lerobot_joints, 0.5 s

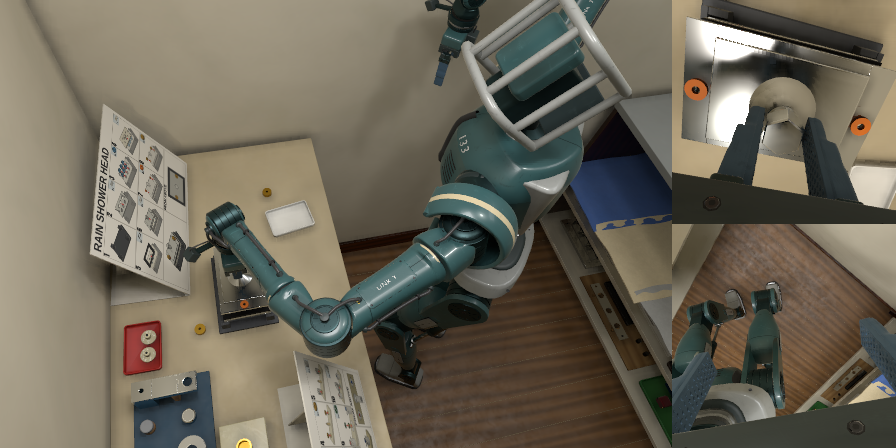R joints 13 143 12 138 146 -70 37, 249 -251 347, 0 0 -100, 0 -100 0, 110. L joints 79 66 -84 90 85 -85 66, 476 397 136, 1 -1 -100, 66 -75 1, 30. Torso joints 461. Base. Camera 90 779 1195, 19 -48 -85, -89 -46 6
{"right_j1.pos": 13.2, "right_j2.pos": 142.6, "right_j3.pos": 12.1, "right_j4.pos": 138.0, "right_j5.pos": 145.6, "right_j6.pos": -70.0, "right_j7.pos": 36.8, "right_grip.pos": 100, "left_j1.pos": 78.6, "left_j2.pos": 65.6, "left_j3.pos": -84.0, "left_j4.pos": 90.1, "left_j5.pos": 85.4, "left_j6.pos": -85.1, "left_j7.pos": 65.7, "left_grip.pos": 27, "t1.pos": 460.9, "forward.pos": 0.0, "left.pos": 0.0, "turn_left.pos": 0.0}

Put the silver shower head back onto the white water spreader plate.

{"right_j1.pos": 13.1, "right_j2.pos": 142.6, "right_j3.pos": 12.1, "right_j4.pos": 138.0, "right_j5.pos": 145.6, "right_j6.pos": -70.0, "right_j7.pos": 36.8, "right_grip.pos": 100, "left_j1.pos": 77.5, "left_j2.pos": 65.4, "left_j3.pos": -84.3, "left_j4.pos": 89.7, "left_j5.pos": 84.9, "left_j6.pos": -83.7, "left_j7.pos": 65.6, "left_grip.pos": 0, "t1.pos": 460.9, "forward.pos": -0.1, "left.pos": 0.0, "turn_left.pos": 0.0}
